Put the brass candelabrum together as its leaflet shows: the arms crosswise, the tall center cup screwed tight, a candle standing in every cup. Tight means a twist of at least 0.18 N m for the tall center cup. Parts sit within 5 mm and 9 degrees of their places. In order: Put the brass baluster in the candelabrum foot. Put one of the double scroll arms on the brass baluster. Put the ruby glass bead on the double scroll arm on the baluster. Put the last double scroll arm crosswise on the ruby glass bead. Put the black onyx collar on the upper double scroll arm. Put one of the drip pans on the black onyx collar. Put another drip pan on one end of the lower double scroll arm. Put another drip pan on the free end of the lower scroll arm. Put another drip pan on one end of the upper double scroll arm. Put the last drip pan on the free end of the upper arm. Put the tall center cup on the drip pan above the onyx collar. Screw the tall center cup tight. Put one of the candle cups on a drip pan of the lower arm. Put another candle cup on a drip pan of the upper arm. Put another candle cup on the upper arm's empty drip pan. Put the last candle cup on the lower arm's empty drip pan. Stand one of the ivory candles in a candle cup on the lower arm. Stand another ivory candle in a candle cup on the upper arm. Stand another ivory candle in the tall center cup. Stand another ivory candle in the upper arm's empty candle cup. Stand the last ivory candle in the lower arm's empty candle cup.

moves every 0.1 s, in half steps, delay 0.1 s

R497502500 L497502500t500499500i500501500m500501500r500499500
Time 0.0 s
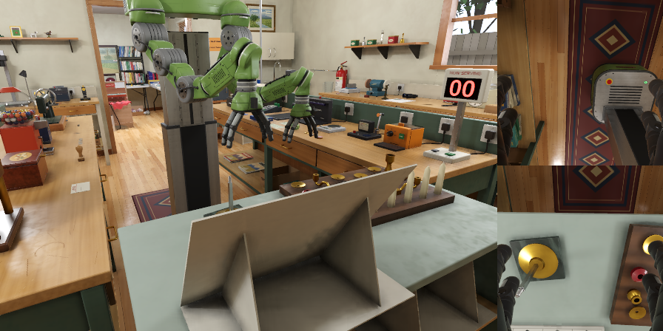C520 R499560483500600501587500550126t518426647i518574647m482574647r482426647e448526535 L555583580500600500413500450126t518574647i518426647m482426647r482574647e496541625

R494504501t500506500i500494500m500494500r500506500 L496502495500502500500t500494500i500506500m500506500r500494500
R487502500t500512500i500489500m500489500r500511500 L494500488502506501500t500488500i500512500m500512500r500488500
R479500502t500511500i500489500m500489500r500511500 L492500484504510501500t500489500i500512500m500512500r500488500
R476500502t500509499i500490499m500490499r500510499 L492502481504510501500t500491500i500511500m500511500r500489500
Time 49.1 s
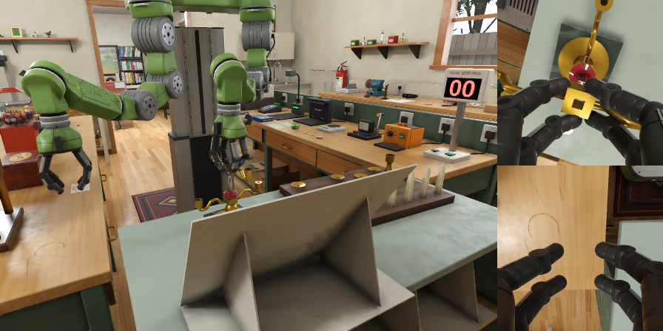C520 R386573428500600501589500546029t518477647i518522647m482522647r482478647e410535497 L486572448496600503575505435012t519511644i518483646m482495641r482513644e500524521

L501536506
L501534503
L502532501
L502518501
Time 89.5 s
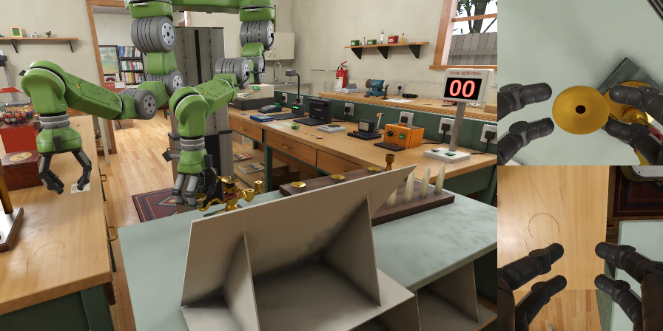C520 R386573427500600501589500546029t518477647i518522647m482522647r482478647e410534497 L465590434501600500534500594048t518532631i518468630m482468630r482532631e488512506

hold
hold
L501474503
L501446503
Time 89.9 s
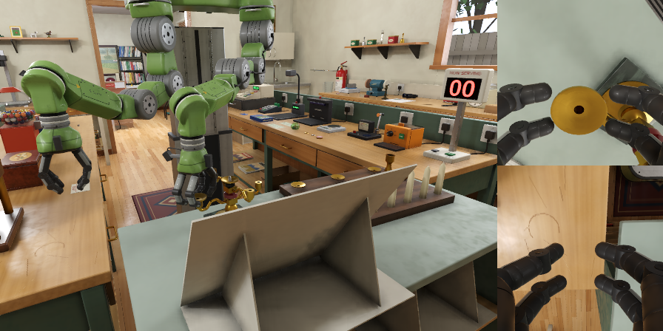C520 R386573427500600501589500546029t518477647i518522647m482522647r482478647e410534497 L465590434501600500534500594048t518532631i518468630m482468631r482532631e488512507

L509420508
L522412518
L548424533501502498500t500498500i500504499m500504499r500496499
L572452547t500499500i500501501m500501500r500499500
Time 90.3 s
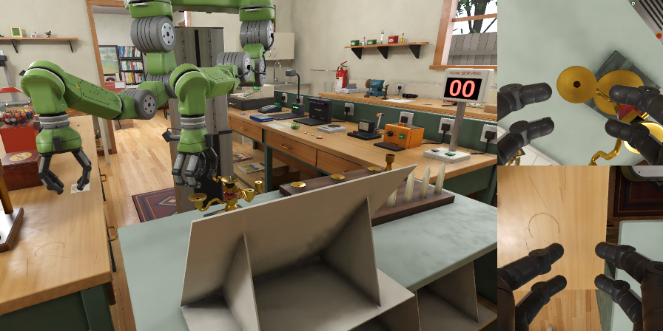C520 R386573427500600501589499546029t518477647i518522647m482522647r482478647e410534497 L467574435500600499534500594048t518532631i518468630m482468631r482532631e489507510

L588486558503502499500t500497499i500505499m500505498r500495498
L595510563t501500500i500499501m500499500r500501500
L598522565503502499500t500501500i500499500
L598522565
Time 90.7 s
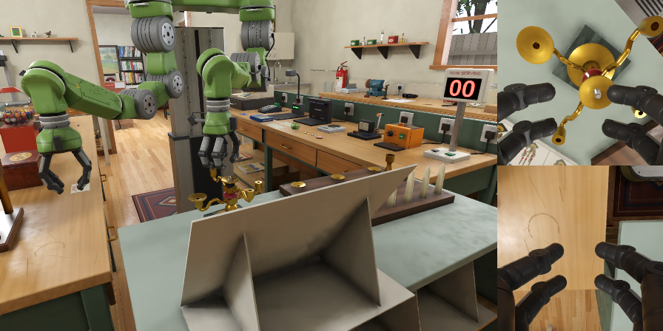C520 R386573428500600501589499546029t518477647i518522647m482522647r482478647e410534497 L484569446501600499536500593043t518530630i518471630m482471630r482529630e499509522

L595524563503504499500
L593526562
L595526560501502498500
L596526561501502498500
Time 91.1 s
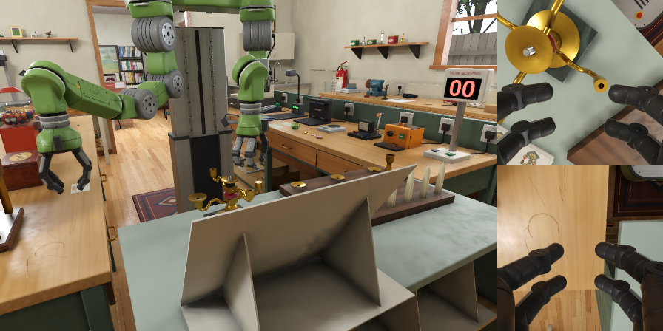C520 R386573428500600501589499546029t518477647i518522647m482522647r482478647e410534497 L504573459500600500538500593046t518531631i518469630m482469630r482531630e507514536

L596526559
L596526559503502499500
L595524560501504498500
L595524563
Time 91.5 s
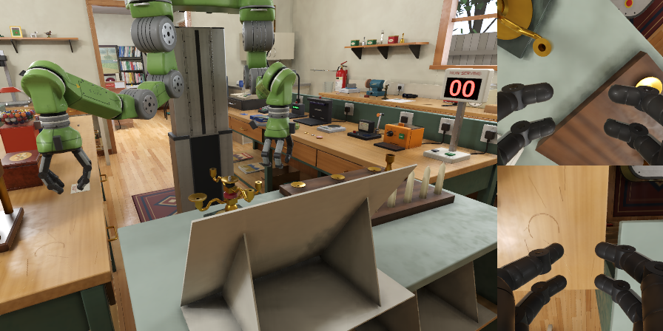C520 R386573428500600501589499546029t518477647i518522647m482522647r482478647e410534497 L524578471500600500539500592046t518531631i518469630m482469630r482531630e513522547

L595524563500502500500
L596524561
L596522561501502498500
L595522563501504498500
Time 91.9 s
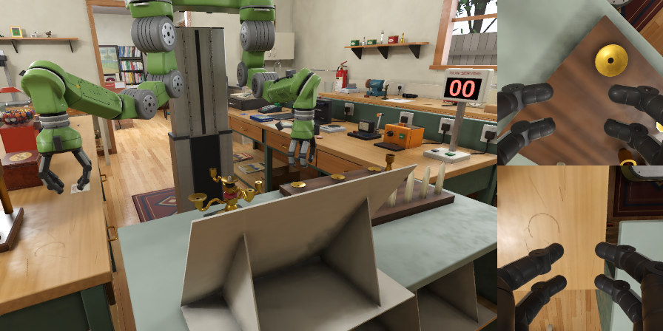C520 R386573428500600501589500546029t518477647i518522647m482522647r482478647e410534497 L544582483500600499541501591046t518531631i518469630m482469630r482531630e516526555

L593522562
L592522561501502498500
L592524561501502498500
L595522560501502498500
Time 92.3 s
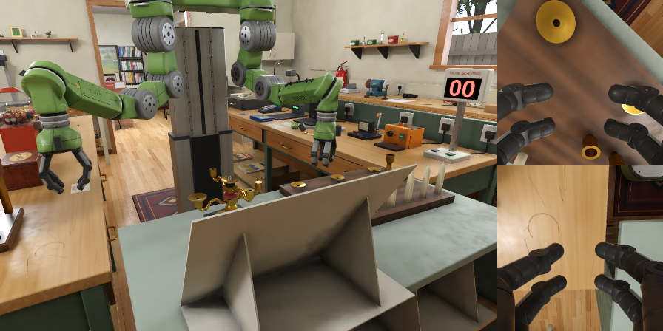C520 R386573428500600501589500546029t518477647i518522647m482522647r482478647e410534497 L564587496499600499543501590046t518531631i518469630m482469630r482531630e520529558

L595524560501502498500
L592526561499504497500
L592526561
L595522560
